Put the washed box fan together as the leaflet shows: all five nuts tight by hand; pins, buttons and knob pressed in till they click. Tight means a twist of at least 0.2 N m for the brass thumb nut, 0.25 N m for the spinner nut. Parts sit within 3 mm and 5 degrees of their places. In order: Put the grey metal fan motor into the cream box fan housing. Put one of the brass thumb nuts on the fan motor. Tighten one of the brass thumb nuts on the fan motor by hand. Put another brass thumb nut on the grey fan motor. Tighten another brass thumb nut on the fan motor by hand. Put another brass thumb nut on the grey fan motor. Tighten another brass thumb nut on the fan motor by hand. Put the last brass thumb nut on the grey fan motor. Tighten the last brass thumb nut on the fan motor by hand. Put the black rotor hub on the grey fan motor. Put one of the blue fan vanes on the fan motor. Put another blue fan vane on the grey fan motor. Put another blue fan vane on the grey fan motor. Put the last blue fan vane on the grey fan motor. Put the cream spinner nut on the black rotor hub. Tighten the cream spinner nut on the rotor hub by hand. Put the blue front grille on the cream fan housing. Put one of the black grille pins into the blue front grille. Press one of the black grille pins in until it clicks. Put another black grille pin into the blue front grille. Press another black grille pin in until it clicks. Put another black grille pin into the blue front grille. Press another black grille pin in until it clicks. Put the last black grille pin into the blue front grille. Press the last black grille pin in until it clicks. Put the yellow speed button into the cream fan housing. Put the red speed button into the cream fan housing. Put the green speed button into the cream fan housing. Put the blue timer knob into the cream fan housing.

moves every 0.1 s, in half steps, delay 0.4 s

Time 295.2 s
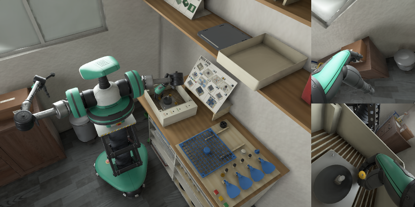C548 R506865592500600499405500469021t513527625i523562626m507564627r490543556l478542551e536763540 L287795542500600499577500436096t515512623i521394624m504394625r487393622l472396602e309749441

R500498500502522500500t502495499i500509499m499506498r500498503l500498504
Rt501496500i500505500m500505499r500498506l500499503
Rt500500501i500501501m500502501l501499505
hold
Rr500500502l500500503
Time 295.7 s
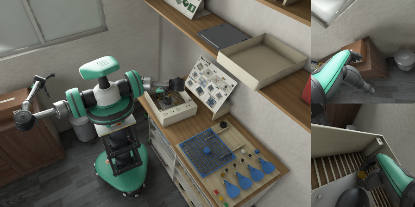C548 R506865591500600499412500547030t515524624i523569624m506568624r490542558l478541552e535759525 L286795542500600499577500436096t515512623i521394624m504394625r487393622l472396602e309749441

Rr500500502l500500502
R502500502r500500502
R504500502500494500500r500500502
R502500502500456500500l501500501
R500500502500414500500r500499501
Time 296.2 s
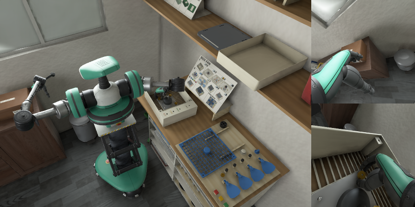C548 R506865592500600499411500546032t515524625i523570625m506570625r490541564l478540558e535759525 L287795542500600499577500436096t515512623i521394624m504394625r487393622l472396602e309749441

R500500502500392500500r500499501
R500500502500388500500
R498500502500388500500
R498498502500388500500
R500498500500386500500
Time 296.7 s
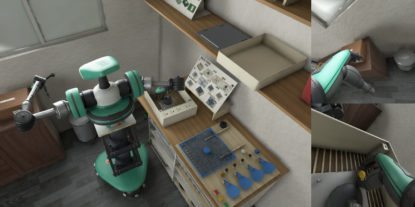C548 R507865592500600500401500486032t515524625i523570625m506570625r490540566l479539559e536763535 L287795542500600499577500436096t515512623i521394624m504394625r487393622l472396602e309749441

R498500500500386498500t500502500i500498500m501497500
R498502500500388498500t500505499m500498500
R498500500500396498500t500503500i500498500m500498500
R500500500500434500500t500505500i500495500m500495500
Rt500499500i500495500
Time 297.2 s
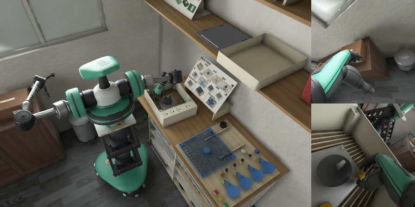C548 R506865592499600500453500412030t515524625i523570625m506570625r490540566l479539559e534765555 L287795542500600499577500436096t515512623i521394624m504394625r487393622l472396602e309749441

R500502500500498498500i500495500m500495500
R500500500500510498500t500508498i500497499m500498499
R500500500500548500500t501520495i499493498m500494497r500500497l500500498e508504483
R500500500498588500500t502524493i499491497m499491496
R500498500498608500500t503523492i498490496m499490495r500500497l501500497
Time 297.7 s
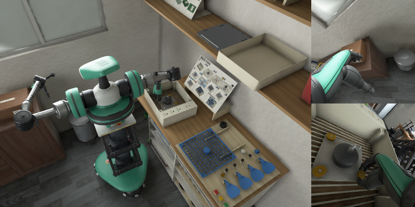C548 R506865592500600500499500400022t515526624i524564626m506563626r490540566l479539559e532766561 L287795542500600499577500436096t515512623i521394624m504394625r487393622l472396602e309749441

R500498498500612500500t504525491i498488496m499488495r500500497e515494442
R500498498500612500500t504528489i498487495m500487494r500500497l501500498
R500498498500612502500t504528489r500500497l500500498
R500498498500612502500t504530488i497485495m500485494r500500497l500500498
R500498498500612500500l500500498
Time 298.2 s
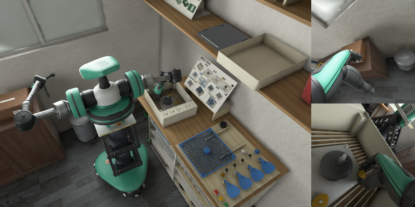C548 R507866592501600499432500427018t514530624i524563625m505563625r490540562l479540556e535765552 L287794542500600499577500436096t515512623i521394624m504394625r487393622l472396602e309749441

R500498498500612500500t505529489i497486495m499486494r500501498l500501498
R500498498500604500500t504522493i498490497m500489496
R500498498502564500500t501508498i500496499m500496499r500500501l500500501
R500498500502514500500t500499500i500501500m501500500
R500498500500456500500t500499500m500501500
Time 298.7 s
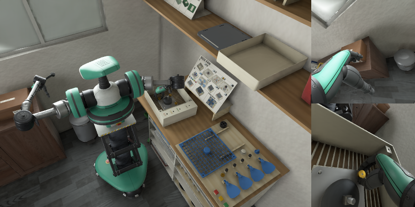C548 R507866592500600499405500531017t514530624i524562625m505563625r490540558l479540553e536761531 L287795542500600499577500436096t515512623i521394624m504394625r487393622l472396602e309749441

R500500500500412500500t500499500i500502500m500502500
R498500502502392500500t500498499i500502499m500502499
R498500502500386500500t500495499i500505499m500504499r500500501l500499501
R498498500500386500500t501496500i500505500r500500502l500500502
R498498500500388500500i500503501l500500503
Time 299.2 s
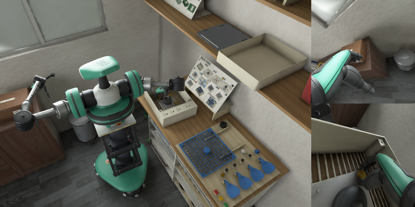C548 R507866592500600499401500517022t514528625i524565625m506565626r490540559l479540554e536762531 L287795542500600499577500436096t515512623i521394624m504394625r487393622l472396602e309749441

R500500500500388500500r500500502l500500503
R498502500500388498500t500502500i500498500m500499500r500500505l501499504
R498500500500386498500t500504500e488514552
R498500500500394498500t501511498i499496499m500496499r499501501l501500500
R498500502500434500500t500503500i500496500m500497500r499501501l500501500
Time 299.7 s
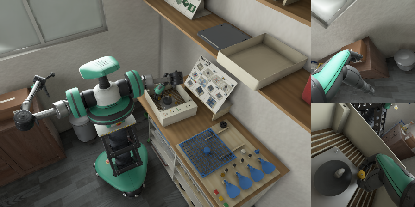C548 R507865592499600500444500417031t515523624i524570625m506569625r491540562l478539557e534765552 L287795542500600499577500436096t515512623i521394624m504394625r487393622l472396602e309749441

Rt500497501m500497501r500500501
R500500498500498498500i500497501m500497501l500500501
R500500498500510498500i500501500m500496500
R500500500500548500500t500509498i499497499m500498499r500500499
R502500500498588500500t502522494i499490497m500492497r500500497l500500497
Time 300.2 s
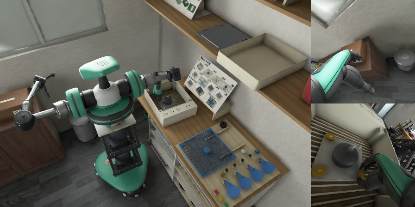C548 R506865592499600499500499400024t515526625i524565625m506565625r490540566l479540559e532767560 L286795542500600499577500436096t515512623i521394624m504394625r487393622l472396602e309749441

R502500500498608500500t503531488i498485495m500488494
R502498498500612500500t505530488i498485495m499487494r500500497l501500497e516494436
R502498498500612500500m499487494r500500497l501501498
R502498498500614502500r500500497l501501498
R502498498500614500500r500500497l500500498
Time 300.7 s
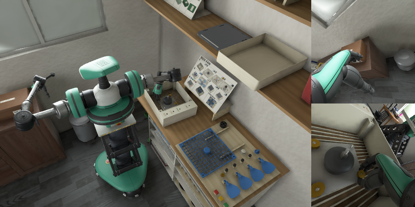C548 R506866592500600499449499414017t514530624i524563625m506562624r490540564l479539557e533765556 L286795542500600499577499436096t515512623i521394624m504394625r487393622l472396602e309749441

R502498496500612500500t506527489r500500497l500500498
R502498496500612500500t506526490i497486495m500489495l500500498
R500498496500606500500t504519494i498490497m500492497
R500496496500566502500t501507498i500496499m500497499r500500501l500500501
R500496496502514502500t499500500i501500500m499500500
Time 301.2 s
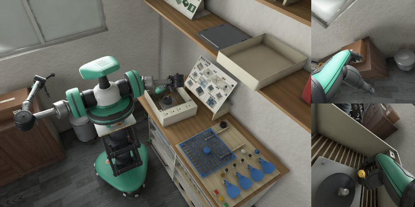C548 R507866592500600499401500511016t514530624i524563625m506561624r491540559l479540554e536763535 L287795542500600499577500436096t515512623i521394624m504394625r487393622l472396602e309749441

R498498498502456500500t500499500i500501500m500501500
R498500498500412500500t501499500i500502500
R500500500500392500500t501498500i500502500m500502500
R500500500500388500500t500495500i500505500m500505500r500500501l500500501
R498500500500388500500t501496500i499504500m500506500r500500502l501499502
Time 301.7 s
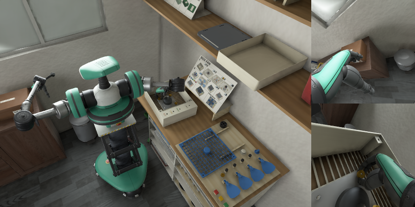C548 R506866592500600500404500526021t513528624i525565625m506564625r491540560l479540554e536761527 L287795542500600499577500436096t515512623i521394624m504394625r487393622l472396602e309749441

R498500502500388500500m500504500l500499504
R498500500500388498500t501500500r500500502l500499504
R498500500500388498500r500500502l500500502
R498500500500388500500r500500502l500500502
R498500500500396500500r500500502
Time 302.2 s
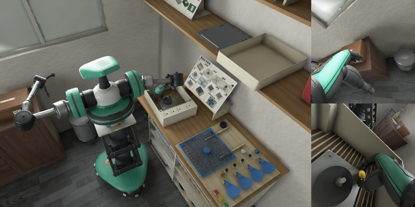C548 R506866592499600500421499438031t514523624i524569625m506570625r491540561l479539556e535765549 L287795542500600499577500436096t515512623i521394624m504394625r487393622l472396602e309749441

R500500500500436498500
R500500500500476498500r499500502
hold
hold
hold
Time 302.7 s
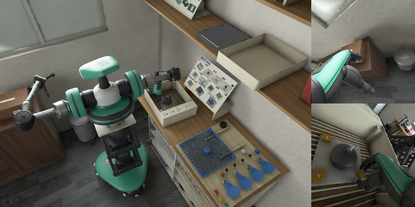C548 R506865592500600499501499400031t515524624i524569625m506570625r491540565l478539560e532766561 L286795542500600499577500436096t515512623i521394624m504394625r487393622l472396602e309749441

hold
R500500500502502500500t500504500i500495500m500495500
R500502500
R500500500502504500500t500504500i500495500m500495500
R500500500502510500500t500504500i500495500m500495500
R500500500500548500500i500499500e508504483
R500500500500588500500t501505499i499496499m500498499r500501500l501500499
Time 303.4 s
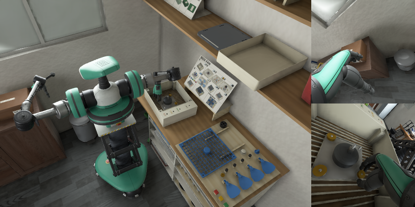C548 R506866592500600500500500400023t515527624i524566625m506566625r490540566l478539560e532766561 L287795542500600499577500436096t515512623i521394624m504394625r487393622l472396602e309749441

R500500500500608502500t503517495i498491497m500494497r500501498l501500497
R502498500500612502500t504527490i498485495m500489495r500500497e515492440
R504498498500612502500t505529488i498485494m499488494r500500497l501500497
R502498498500606502500t506529488i497483494m499487494r500500497l501501497
R502498496500582502500t506528489i497483494r500500497
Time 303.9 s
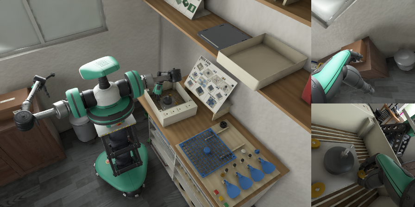C548 R506866592501600501448501414018t514529624i524564626m506562625r490540565l479539559e534766555 L286795542500600499577500436096t515512623i521394624m504394625r487393622l472396602e309749441

R500496496500554502500t507528489m500488495r500500497l500500498
R500498498500540502500t507526490i498484495r500501497l500500498e501502462
R500500500500492500500t507526490m500489495l500500498
Ri497485495r500501498l500501498
Rr500501498
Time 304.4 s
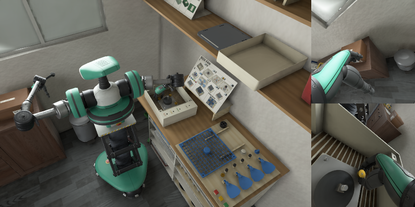C548 R506866592500600500402500483016t512531624i524563625m506561624r490540560l479540554e536763539 L287795542500600499577500436096t515512623i521394624m504394625r487393622l472396602e309749441

Ri497484494m500490496l500501499
hold
Rt503519494i498488496m500493497r500501499
R500500498500498500500t501506499i500497499m500498499r500501500
R500498498t500499500i500501500m499500500r500500501
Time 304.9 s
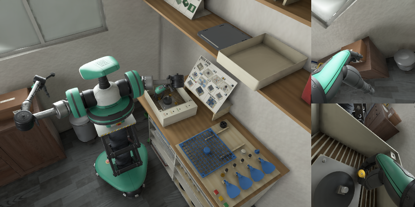C548 R506866593500600500403500476016t514531624i524563626m506561625r490542557l478541552e536764540 L286795542500600499577500436096t515512623i521394624m504394625r487393622l472396602e309749441

R502498498500496500500t500499500i500501500m500501500
Rt500499500i500502500m500502500r500499500
Rt500498500i500502500m500502500
Rt501494500i500506500m500506500r500499502l500499501
Rt501494500m500509500r500500504l500499504
Rm500507500r500499503l500499503
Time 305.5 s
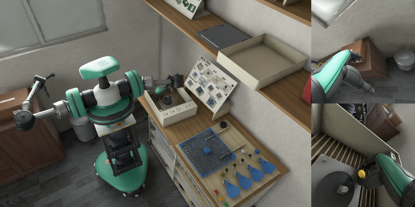C548 R507866592500600500403500474022t514528624i524566626m506564625r490541557l478541551e536764540 L287795542500600499577500436096t515512623i521394624m504394625r487393622l472396602e309749441

Rt500499500m500503500r500500502l501498503
Rt500501500i500498499m500498500r500500502l501499504
Rr500500502
R500500498500494500500i500499500r500500502l500501503
R498500498500462500500t500501500r500500502l500500502
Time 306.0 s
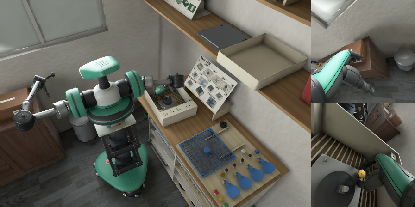C548 R507866592500600500403500474035t515522624i524572626m506572625r490540561l478539555e536764540 L287795542500600499577500436096t515512623i521394624m504394625r487393622l472396602e309749441

R498500498500428498500r500500502
R498500500500414498500r500500502
R500500502500412498500
R500500500500412498500
R500498500500410498500i500499500
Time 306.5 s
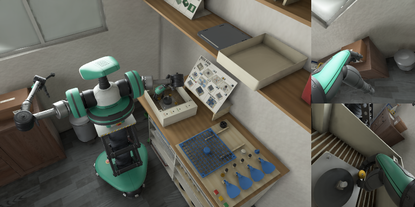C548 R506866592500600501414501449031t515524624i524570626m506570625r490541564l479539560e536765546 L287795542500600499577500436096t515512623i521394624m504394625r487393622l472396602e309749441

R500498500498410498500t500506499i499496499m500498499l500500499
R498500500498420498500t500503500i500497500m500498500l500501500
R498500500500452498500t500504500i500495500m500496500
R500500500t500498500
R500500498500500500500i500495500m500496500
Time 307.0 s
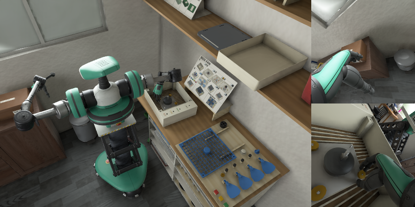C548 R506866592500600501479501402029t515525624i524568625m506569625r490541565l479539560e533766559 L287795542500600499577500436096t515512623i521394624m504394625r487393622l472396602e309749441

R500500498500514500500i500499500m500496500l500499500
R500500500500554500500m500496501
R500500502500592502500t501509499i499496499m500498499r500500499l501500499e512498464
R502498502500608502500t501516496i499492497m500495497r500500497l501500497
R502498500500612502500t502521494i498489497m500492496
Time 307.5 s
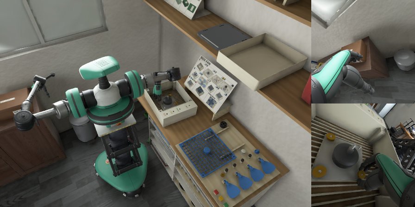C548 R506866592501600501496501400023t515525624i524563626m506564625r490541566l478539560e532766560 L287795542500600499577500436096t515512623i521394624m504394625r487393622l472396602e309749441

R502498500500612502500t503522493i498487496m500491496r500500497l501500497
R500498500500612502500t504524491i498486495m500490495r500500497e512490416
R500498500500614502500t505526490i497484494m499488495l501500498
R500498498502614502500r499500497l500500498
R500496498502612502500m499489495l500500498
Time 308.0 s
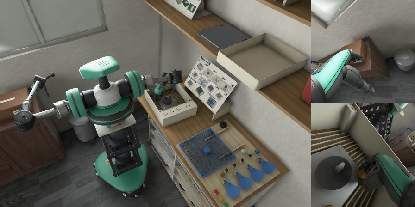C548 R507866592501600500417501444018t514530624i524563626m506562624r491540562l479539557e535764548 L287794542500600499577500436096t515512623i521394624m504394625r487393622l472396602e309749441

R500496500500602502500t504518494i498489496m500493497r500500499
R500496500500560502500t501505499i500497499m500498499r500500501l501500501
R500498500502508500500t500499500i501500500m500501500
R500498500502450500500t500499500i500501500m500501500r500500501
R500498500500408500500t500499500i500502500m500502500
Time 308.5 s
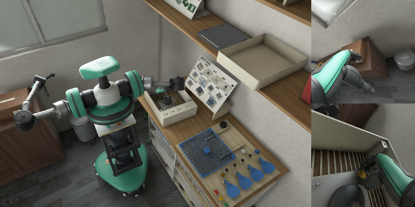C548 R507866592500600500411501546018t514530624i524563625m505562624r490540559l479539554e536760526 L287795542500600499577500436096t515512623i521394624m504394625r487393622l472396602e309749441

R500500500500390498500t500498500i500502500m500502500
R500500500500388498500t500496500i500505500m501504500r500500501l500500501
R498500500500388498500t500495500m501504500r500500503l500500502
R498500500500388498500t501498500i499503500r500501503
R498500500498388498500m500502500r500501503l500500502
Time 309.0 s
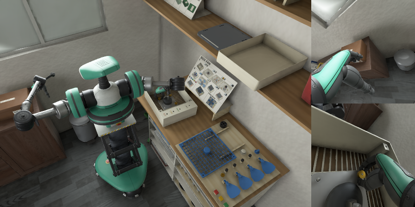C548 R507866592501600501401501484024t514527624i524566626m505565625r490540560l479539555e536763535 L287795542500600499577500436096t515512623i521394624m504394625r487393622l472396602e309749441

R500500500498388498500i500499499m500501500r500500503l500500503
R500500500500388498500t501506499i500496499m500498499l500500502
R500500500500400498500t500502500i500497500m500498500
R498500500500440498500t500503501i500497501m500496501l500500501
Ri500497501
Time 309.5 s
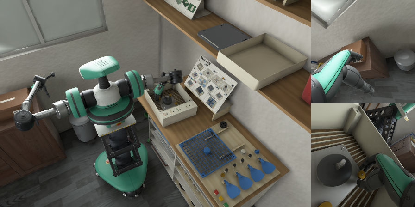C548 R506866592500600501454501411031t515524624i524569625m506570625r491541565l479539558e534765555 L287795542500600499577500436096t515512623i521394624m504394625r487393622l472396602e309749441

Rt500503500i500495500m500495500
R500502500500514498500i500498499m500499499
R500502500500554500500t501513497i499494498m500495498r499500499l500500498e508504481
R500500500500590502500t502524492i498489496m500490496r499500497
R500498500500608502500t504530488i498486495m499486494r500500497l501500497
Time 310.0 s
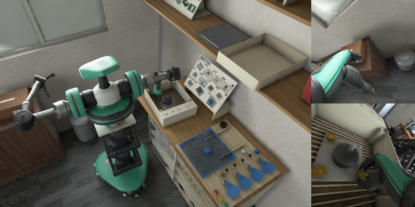C548 R506866592500600501499501400022t515527625i524564626m506565626r491540566l479539560e532766561 L287795542500600499577500436096t515512623i521394624m504394625r487393622l472396602e309749441

R500498498500612502500r500500497
R500498498500612502500i497485495m499485494r500500497l501501497e513492428
R500498498500610502500r500500497
R498498498500610502500r500500497l500500498
R500498498500612502500t504528489m500487494r500501497l500500498
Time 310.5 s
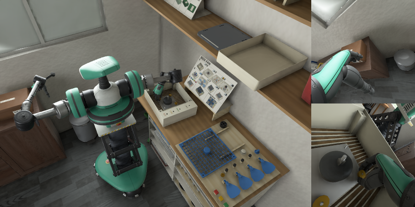C548 R507866592501600500429501429017t515531624i524562625m506563625r490540562l479539557e535764551 L287794542500600499577500436096t515512623i521394624m504394625r487393622l472396602e309749441

R500498500502612502500t504526490i498487495l500500498
R498498500502600500500t503518494i499491497m500492496r500500499
R498496500502558500500t501505499i499497499m500498499r500499501l500500501
R500498500502506502500t500499500i499501500m500501500
R500498500500448500500t501499500i499501500m500501500r500500501
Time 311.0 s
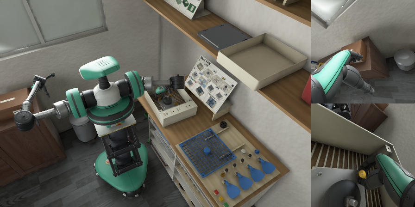C548 R507866592501600500406501534017t514530624i524562625m505563625r490541558l479540553e536761530 L287795542500600499577500436096t515512623i521394624m504394625r487393622l472396602e309749441

R498498500500408498500t501499500i500502500m500501500
R500500500500390498500t500499500i500502500m500502500
R500500502500386500500t499496500i500505500m500505500r500500502l500500501
R498500502500386500500m501504500l500500502
R498500500500388498500t500497500r500500502
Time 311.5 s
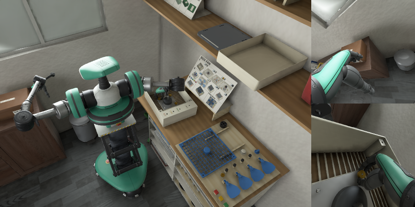C548 R506866592501600501400501506023t515527624i524565625m505565625r490540559l478540554e536762531 L287795542500600499577500436096t515512623i521394624m504394625r487393622l472396602e309749441

R500502500500386496500m501501500r500500502l500500502
R500504500498386496500t501500500r500500502
R500506498498386498500r500500502l500500502
R500506500500398498500r500500502
R500502500500438498500i500501500r500500502l501500502
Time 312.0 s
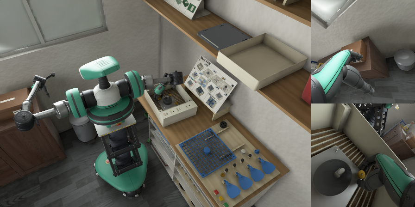C548 R506866592500600501445501417031t514524624i524569625m506569625r490540562l478540556e534765552 L287795542500600499577500436096t515512623i521394624m504394625r487393622l472396602e309749441

Rr500500502l501499502
R502502500500494498500
hold
R500502500500500500500
hold
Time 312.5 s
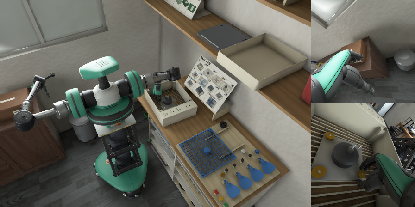C548 R506866592500600501499501400031t515524624i524569625m506570625r490540565l479539559e532766561 L286795542500600499577500436096t515512623i521394624m504394625r487393622l472396602e309749441

Ri500501501
Rt500503500i500498500m500497500
R500498502t500505500i500496500m500495500
R500494504500502500500i500495500
R500494502t500504500i500495500m500495500
R500496500500514500500t500504500i500498500m500495500
R500498500500552500500t500499500m500499500
R502500500500590502500t501512496i499494498m500495497r500500499l500500499e514498462
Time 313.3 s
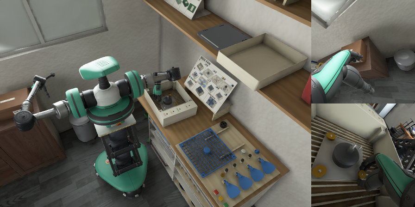C548 R506866592501600500500500400023t515528624i524566625m506565625r490540566l479539560e532766561 L287795542500600499577500436096t515512623i521394624m504394625r487393622l472396602e309749441

R502500498500608502500t503523492i498488496m499490495r500500497l500500497
R502498498500612502500t504531488i498485495m499486494l501500497
R502498498500612502500t505529488m499487494r500500497
R500498496500612502500t505529488i498485495m500486494r500500497l501501497e512490414
R500498496500612502500
